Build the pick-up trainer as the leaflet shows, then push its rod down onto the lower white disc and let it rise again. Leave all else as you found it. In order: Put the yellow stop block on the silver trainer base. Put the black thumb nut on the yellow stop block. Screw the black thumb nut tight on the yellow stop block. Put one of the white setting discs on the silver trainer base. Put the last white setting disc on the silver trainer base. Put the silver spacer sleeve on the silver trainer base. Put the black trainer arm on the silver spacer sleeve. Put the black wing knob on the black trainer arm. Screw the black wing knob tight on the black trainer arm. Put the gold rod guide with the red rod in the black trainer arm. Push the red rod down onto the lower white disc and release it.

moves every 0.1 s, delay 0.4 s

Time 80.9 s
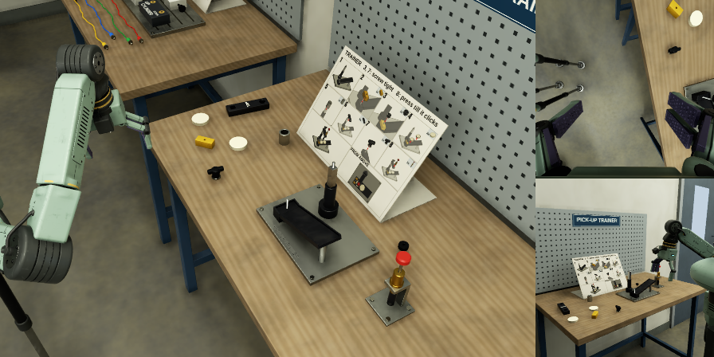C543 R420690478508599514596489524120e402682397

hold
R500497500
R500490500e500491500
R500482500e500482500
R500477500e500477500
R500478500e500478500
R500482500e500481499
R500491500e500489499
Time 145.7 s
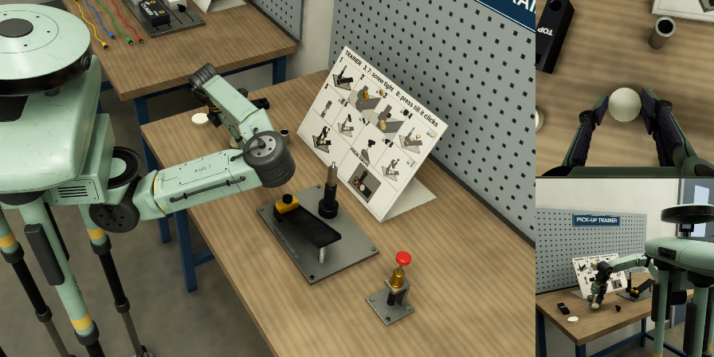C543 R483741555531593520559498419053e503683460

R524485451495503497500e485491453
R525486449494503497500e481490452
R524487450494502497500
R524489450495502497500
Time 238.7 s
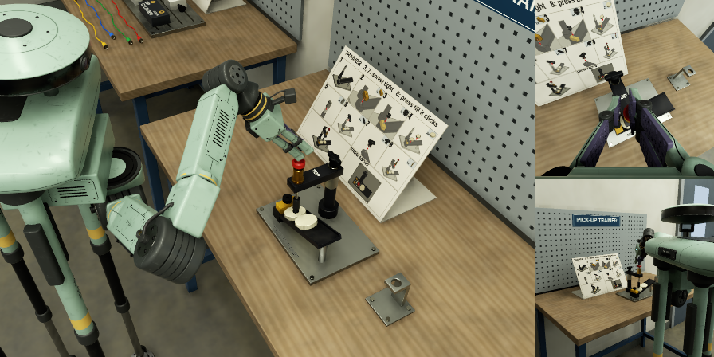C543 R521690480565576506510500401013e462674393

R493477499500500500540
R484475498499500500540
R475473497500500500540
R469473497500500500540e491491501
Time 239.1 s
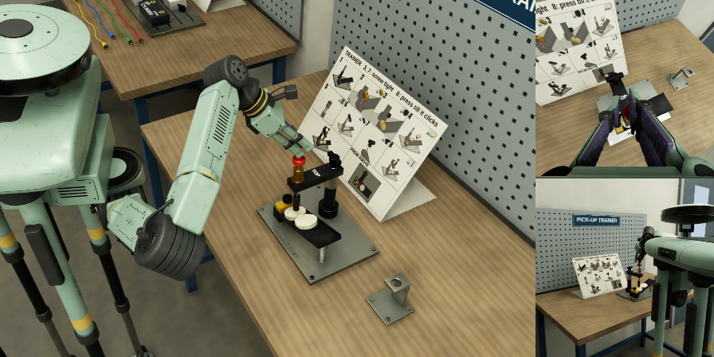C543 R521685480564576507510501401016e461671395

R468476497500500500540
R475482497500500500540
R482488498500500500540
R491495499500500501540
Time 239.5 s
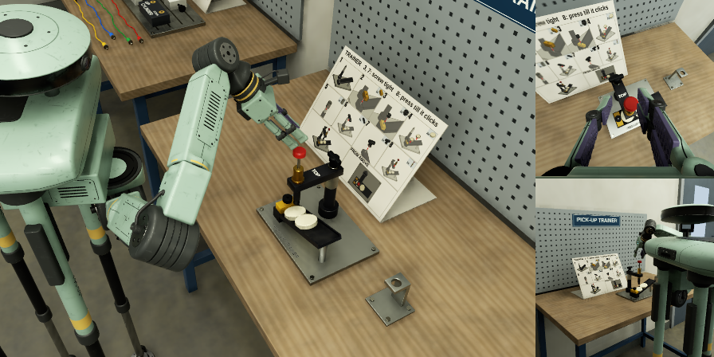C543 R513675479564576507510500401049e458667395

R497498500500500501540
hold
hold
hold
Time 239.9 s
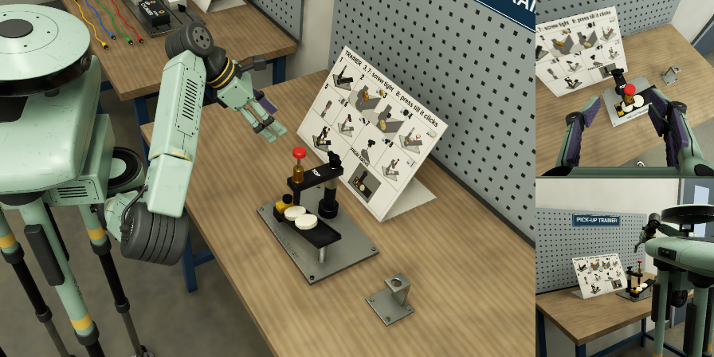C543 R504668478564576507511500401085e455665395

hold
hold
hold
hold
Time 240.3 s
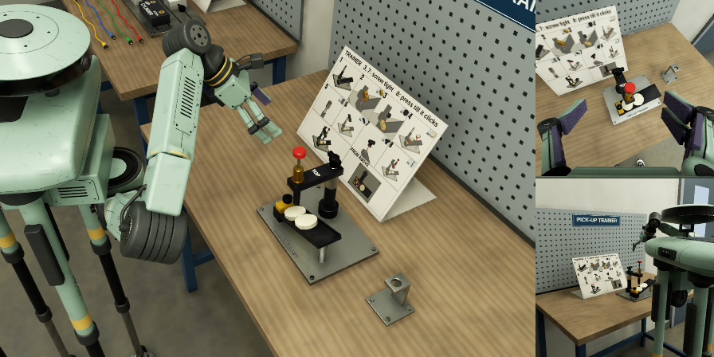C543 R504668478564577507510500401119e455665395

hold
hold
hold
hold
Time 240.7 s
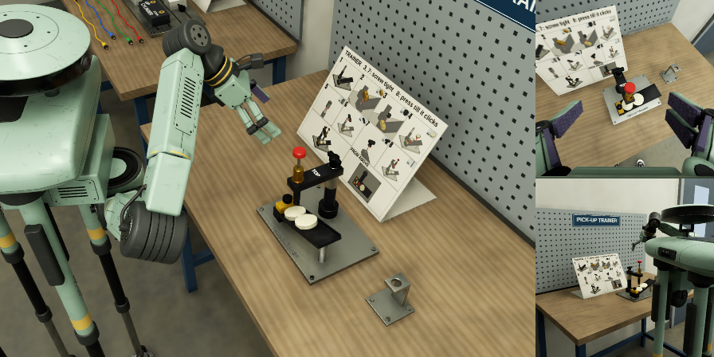C543 R504668478564577507510500401120e455665395

hold
hold
hold
hold
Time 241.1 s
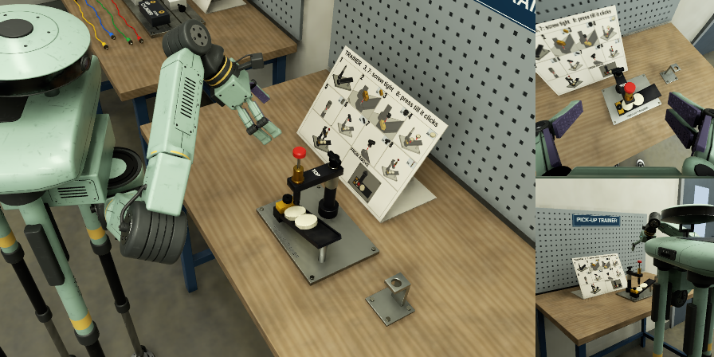C543 R504668478564577507510500401120e455665395

done
